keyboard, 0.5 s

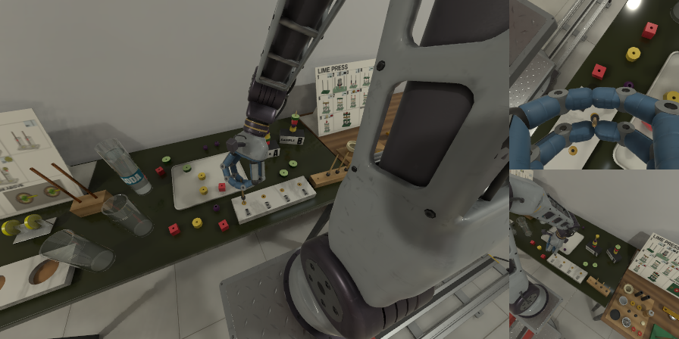R -44 378 276, -29 85 -43, -83 0 56, 0, tips 18 -7 129, 18 5 129, -18 8 131, -18 -7 131. Base. Head -21 48. Camera 519, 0 75 66, 100 0 0

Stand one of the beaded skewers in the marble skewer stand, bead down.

> f5 s1
